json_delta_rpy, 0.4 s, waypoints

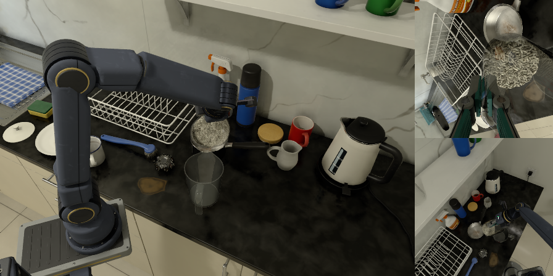R 466 175 1138, 6 64 -76, -6 -76 -64, 5. Camera 257 -434 1700, 23 66 -72, 95 -32 1

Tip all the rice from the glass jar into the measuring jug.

{"arm": {"position": {"x": -29.6, "y": 34.6, "z": 1.0}, "rotation": {"roll": 11.8, "pitch": -0.8, "yaw": 4.1}, "grip": 0.00}}
